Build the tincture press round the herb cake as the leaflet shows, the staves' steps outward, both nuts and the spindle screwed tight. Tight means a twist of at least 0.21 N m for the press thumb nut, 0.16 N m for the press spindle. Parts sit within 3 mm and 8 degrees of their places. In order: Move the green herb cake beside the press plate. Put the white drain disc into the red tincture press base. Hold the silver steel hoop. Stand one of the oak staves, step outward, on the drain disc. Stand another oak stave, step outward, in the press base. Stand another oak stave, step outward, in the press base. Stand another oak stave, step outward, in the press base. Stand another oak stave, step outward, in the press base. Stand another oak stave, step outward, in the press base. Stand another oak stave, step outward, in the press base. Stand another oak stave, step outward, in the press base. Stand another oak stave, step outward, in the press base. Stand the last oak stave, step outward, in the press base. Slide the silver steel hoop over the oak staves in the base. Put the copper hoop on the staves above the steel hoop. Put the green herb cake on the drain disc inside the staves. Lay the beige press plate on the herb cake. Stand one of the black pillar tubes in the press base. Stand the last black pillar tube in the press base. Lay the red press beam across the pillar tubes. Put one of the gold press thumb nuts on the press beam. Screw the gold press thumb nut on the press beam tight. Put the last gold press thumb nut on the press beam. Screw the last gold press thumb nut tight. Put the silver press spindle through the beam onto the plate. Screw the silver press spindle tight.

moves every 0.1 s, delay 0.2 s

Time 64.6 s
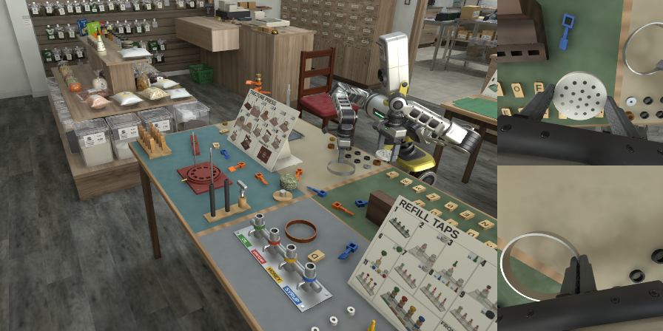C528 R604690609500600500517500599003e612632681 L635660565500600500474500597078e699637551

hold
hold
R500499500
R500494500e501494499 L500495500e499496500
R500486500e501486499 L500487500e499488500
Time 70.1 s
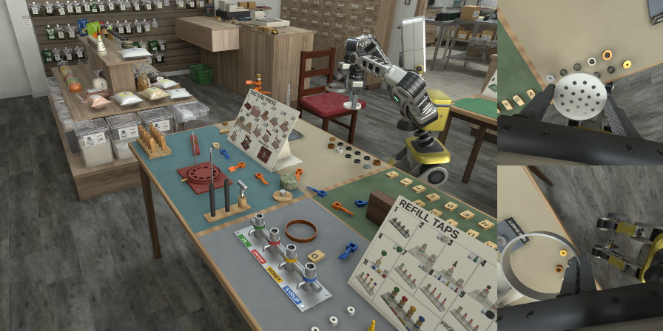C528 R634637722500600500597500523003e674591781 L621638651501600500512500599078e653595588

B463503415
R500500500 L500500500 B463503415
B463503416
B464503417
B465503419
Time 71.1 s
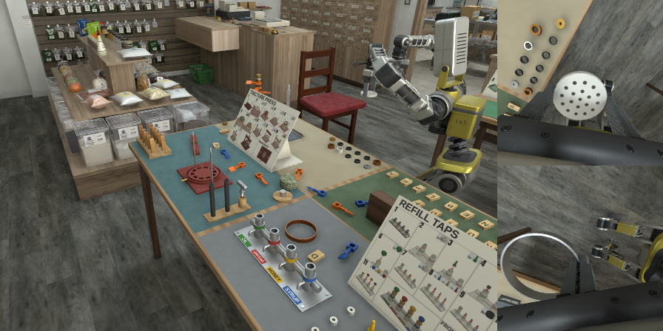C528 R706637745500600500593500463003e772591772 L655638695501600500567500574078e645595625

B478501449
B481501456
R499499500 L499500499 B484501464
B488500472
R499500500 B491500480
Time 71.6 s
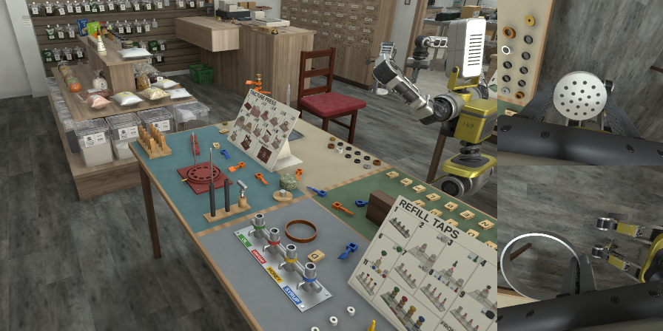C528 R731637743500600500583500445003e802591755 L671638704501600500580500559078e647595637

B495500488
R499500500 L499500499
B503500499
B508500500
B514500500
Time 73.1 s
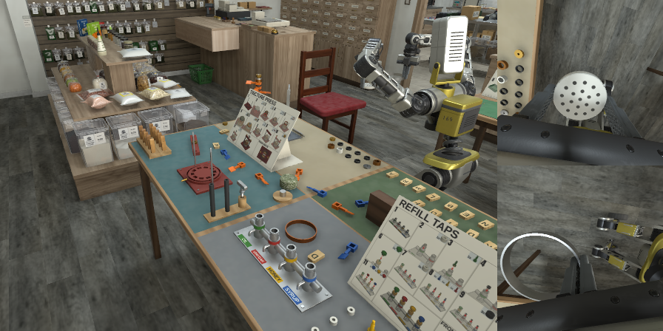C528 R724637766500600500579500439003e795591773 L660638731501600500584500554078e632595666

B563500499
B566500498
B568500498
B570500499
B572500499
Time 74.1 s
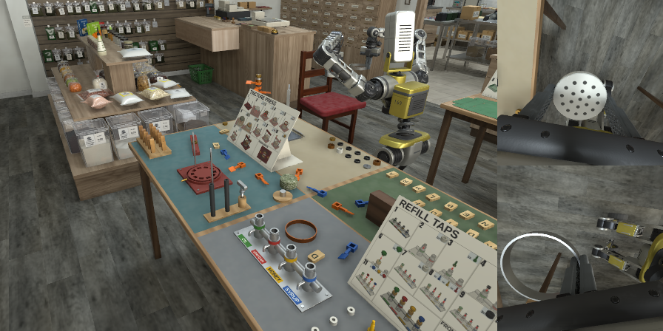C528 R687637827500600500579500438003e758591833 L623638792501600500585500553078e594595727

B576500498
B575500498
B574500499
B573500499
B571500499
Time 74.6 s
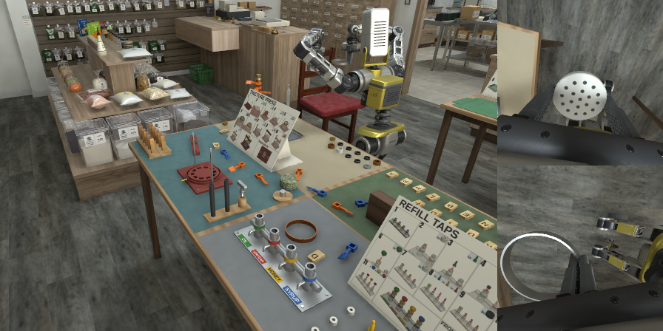C528 R666637861500600500578500438003e737591867 L602638827501600500585500552078e573595762

B568500498
B566499498
B563499498
B560500499
B556501499
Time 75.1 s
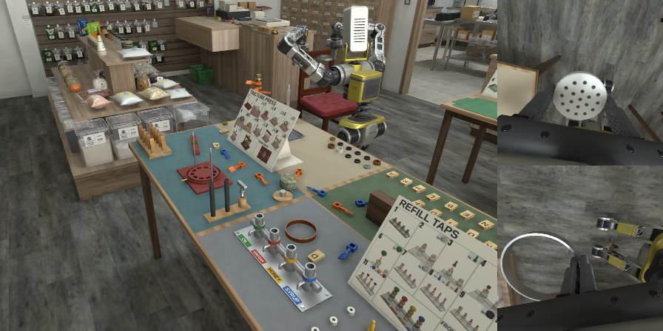C528 R647637893500600500578500438003e718591898 L583638859501600500586500552078e553595795

B553500499
B549500499
B544500499
B540500499
B535500499
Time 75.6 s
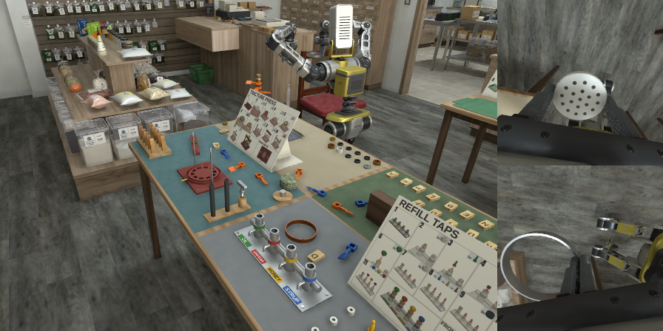C528 R632637919500600500578500437003e703591923 L568638885501600499586500551078e538595821

B530500500
B525500500
B520500500
B515500499
B509500499
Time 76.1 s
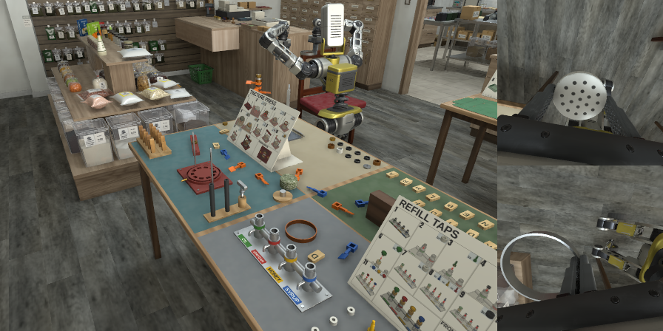C528 R623637934500600500578500437003e694591939 L559638900501600499586500551078e529595836

B504500500
B503500503
B508500509
B514500516
B521500523
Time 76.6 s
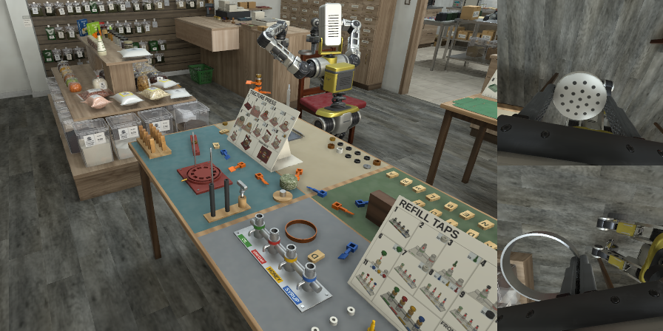C528 R621637938500600500578500437003e692591943 L557638904501600500586500551078e526595840

R499500500 B527501529
B533501536
B538501542
L499500499 B543502548
B548503553
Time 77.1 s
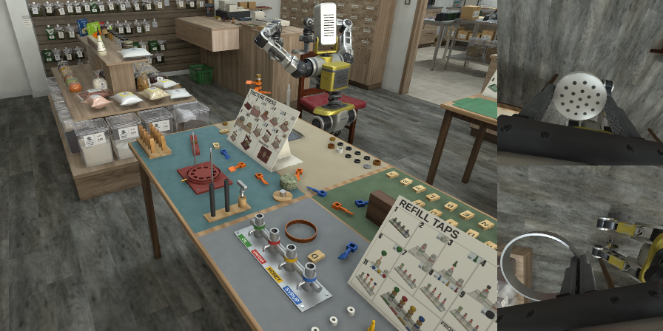C528 R606637945500600500583500444003e677591957 L546638906501600500581500559078e521595839

R498500500 L499500500500499500500 B552503559
B556503564
L500500500 B560504568
B564504572
B568504575
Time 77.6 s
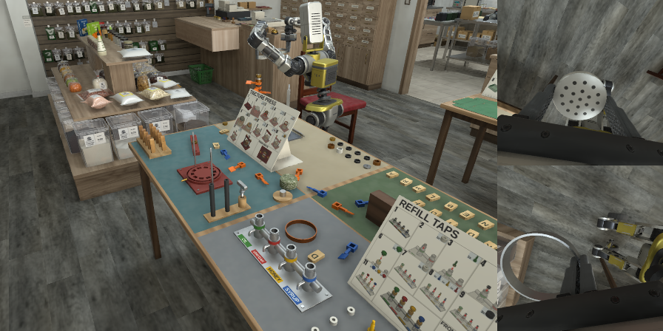C528 R572637957500600500593500462003e638591983 L520638907501600500567500575078e510595836

B570505578
B572506581
B573506583
B574506584
B575506584
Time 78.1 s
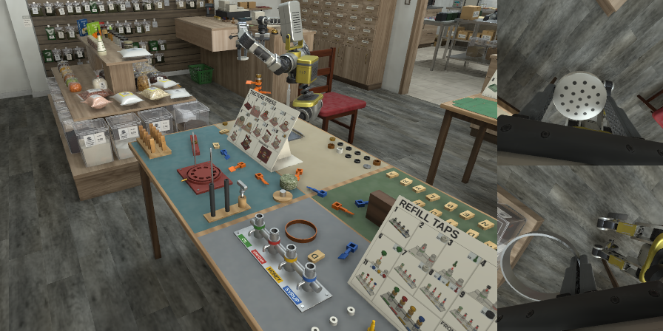C528 R521637962500600500599500490003e578591999 L486638899501600500543500590078e496596829

L500500499 B575505584
B575505584
B573506583
B572506581
B570505578
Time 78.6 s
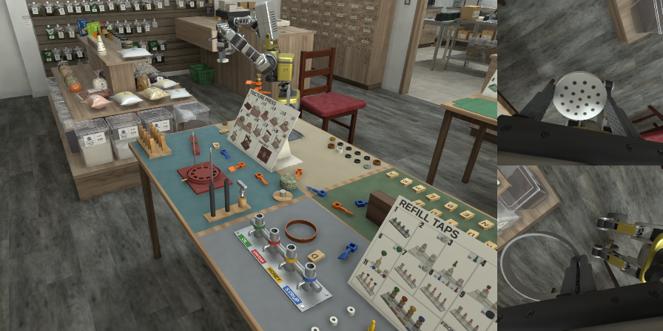C528 R467637951500600500598500521003e508591999 L453638881501600500513500599078e484596816

B568504576
B565504573
B561504569
B558504565
R501499500 B554503560
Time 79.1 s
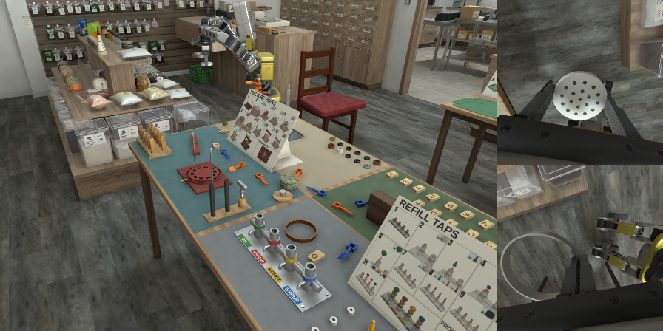C528 R421637926500600500588500548003e444591994 L428638855501600500485500599078e476596802

B549502555
B544502549
B538502544
B533501538
L500500501 B528500531
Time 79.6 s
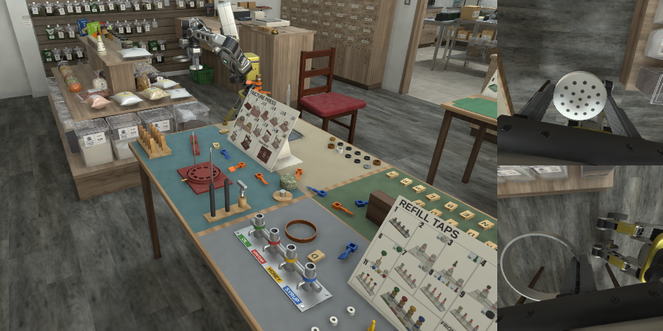C528 R393637900500600500575500566003e400591971 L415638831501600501464500593078e473596790

B522500524
R500500501 B516500517
R501499501 L501499501499501500500 B509500511
L500499501 B504500505
B505500501
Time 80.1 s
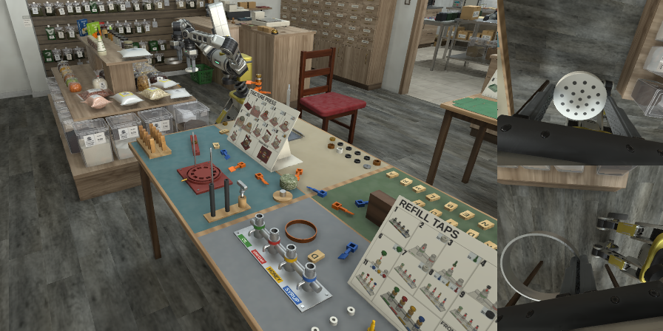C528 R381637884500600500568499573003e381591956 L410638818501600501454500589078e473596784

B512500499
B522500499
B531500500
B539500501
R499500500 B546500500
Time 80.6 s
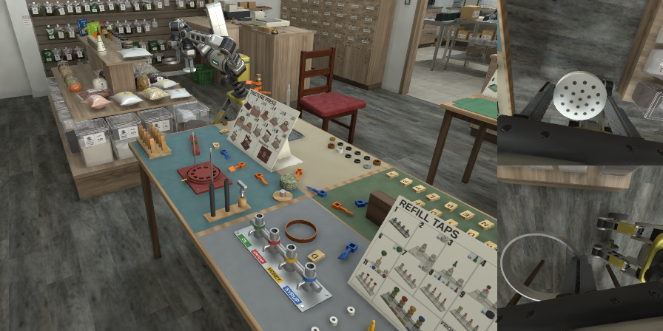C528 R377637882500600500567500574003e376591953 L406638816500600500454501589078e468595782

B552500500
B558500500
B563500500
B567500500
B569500500
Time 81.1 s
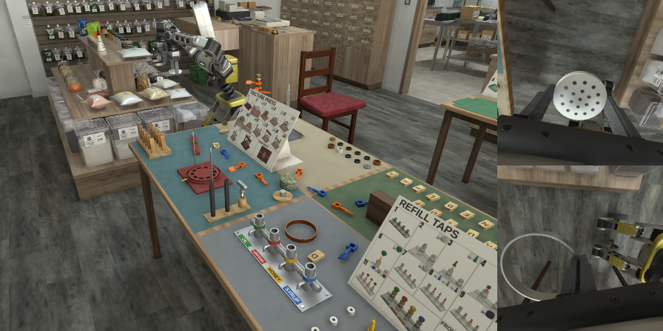C528 R354637870500600500567500574003e353591941 L384638804500600500454501589078e446595770

B571500500
B572500500
B572500500
B570500500
B568500500
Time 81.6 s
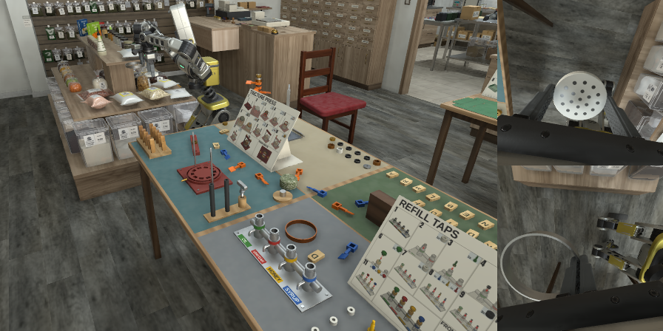C528 R321637853500600500567500574003e321591924 L351638787501600500454500589078e413595753

B564500500
B560500500
B554500500
B548500500
B541500500
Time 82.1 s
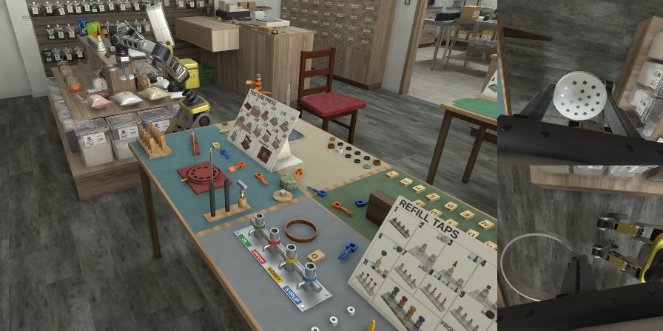C528 R290637836500600500567500574003e289591908 L320638770501600500454501589078e382595737

B534500500
B525500500
B517500500
B508500500
hold
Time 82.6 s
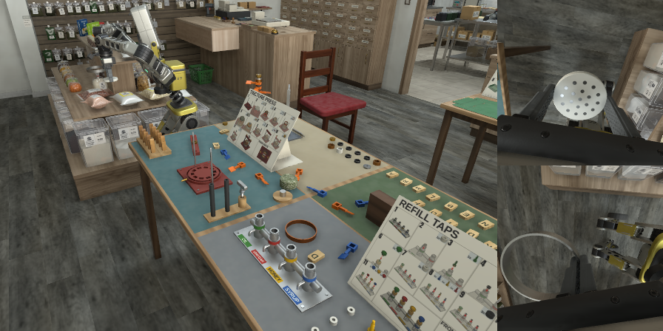C528 R272637827500600500567499574003e271591898 L301638761501600500454501589078e364595727

hold
hold
hold
hold
B503500500
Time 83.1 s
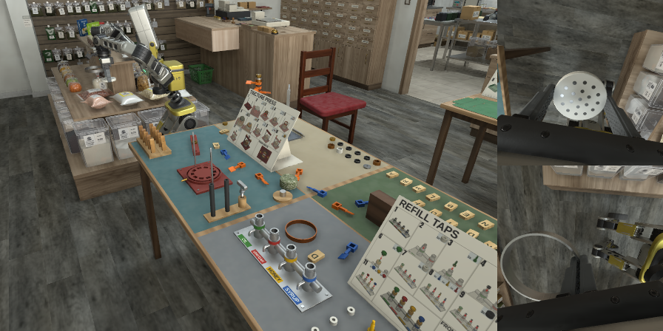C528 R270637826500600500567500574003e269591897 L300638760501600500454501589078e362595726

B511500500
B523500500
B535500500
B544500500
B551500500
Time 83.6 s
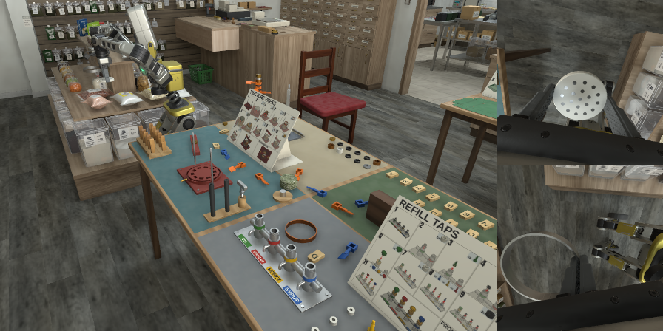C528 R267637824500600500567500574003e265591895 L296638758500600500454500589078e358595724

B558500500
B564500501
B567500501
B568500500
B568500500
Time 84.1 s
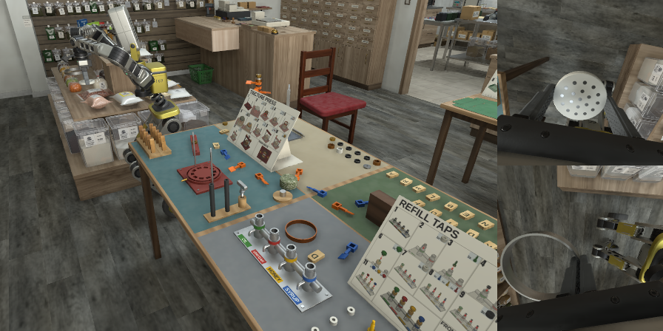C528 R241637811500600500567500574003e240591882 L271638745500600500454500589078e333595711

B566500500
B562500500
B557500500
B550500501
B541500501
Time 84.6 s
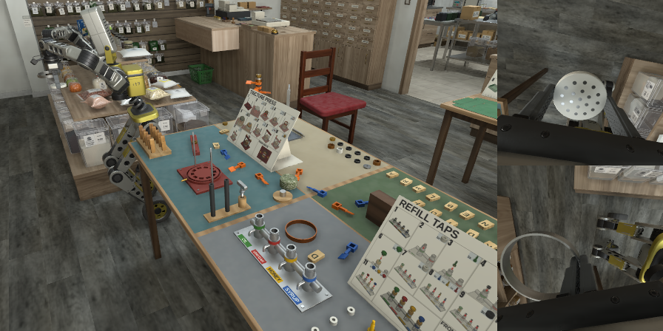C528 R210637794500600500567500574003e209591866 L239638728501600500454500589078e302595695

B532500500
B521500500
B510500500
B504500502
B505500507
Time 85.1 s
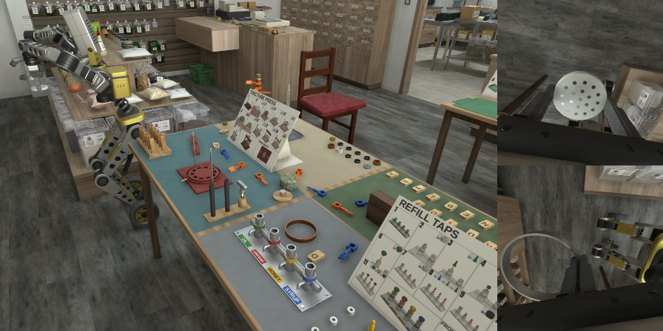C528 R191637785500600500567499574003e191591856 L221638719501600500454501589078e284595685

B511500514
B518500522
B524501529
R500500499 B529501536
B533501542
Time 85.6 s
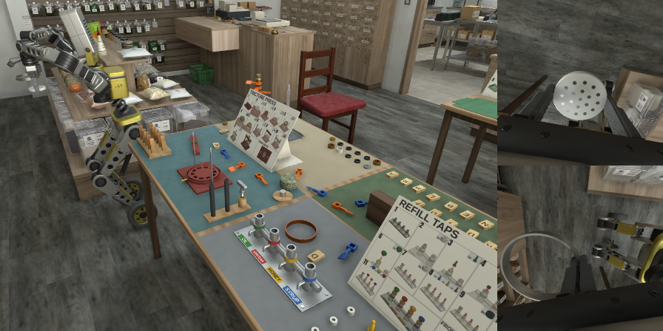C528 R188637779500600500564500577003e184591851 L221638715500600500450501587078e284595683

L500500499 B538502548
B542502553
L501500499 B546502559
B550503564
B554504569
